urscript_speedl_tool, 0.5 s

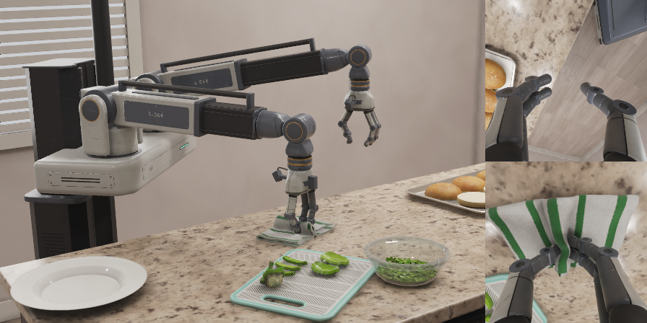R 126 568 1643, 1 100 1, 64 -1 77, 6, tips 0 -14 145, 12 9 146, -12 9 147. L 328 440 2025, 0 100 0, -81 0 59, 44, tips 0 31 145, 12 -30 146, -12 -30 147. Camera 1503, -1 24 97, 100 3 0

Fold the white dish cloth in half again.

speedl(in_tool([-0.002, -0.010, -0.049, 0.23, -0.02, -0.02]), a=5) # right
rq_move(255) # right
set_thumb([0.000, 0.021, -0.013]) # right
set_index([0.000, -0.016, -0.010]) # right
set_middle([0.000, -0.017, -0.009]) # right
speedl(in_tool([0.000, 0.000, 0.000, 0.00, 0.00, 0.00]), a=5) # left
rq_move(166) # left
set_thumb([0.000, 0.000, 0.000]) # left
set_index([0.000, 0.000, 0.000]) # left
set_middle([0.000, 0.000, 0.000]) # left
